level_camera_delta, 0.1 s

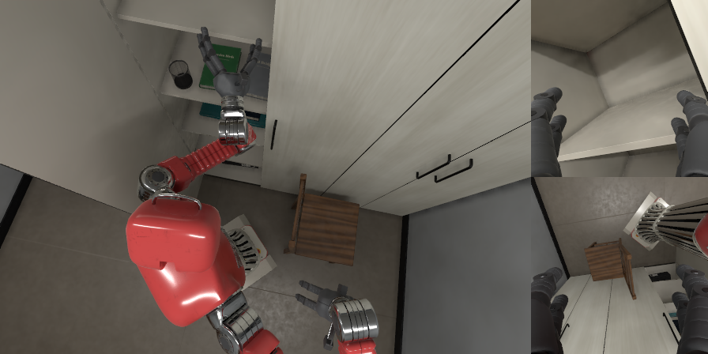R 198 841 -100, 1 100 4, -95 0 32, 126, tips 18 -74 147, 18 74 147, -18 74 147, -18 -74 147. L -69 619 552, -4 -30 95, 90 40 17, 126, tips 18 74 147, 18 -74 147, -18 -74 147, -18 74 147. Camera 2365, 4 96 28, 100 -4 0

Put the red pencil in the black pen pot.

R500500500i500500500 L484513509489501485500r500500500
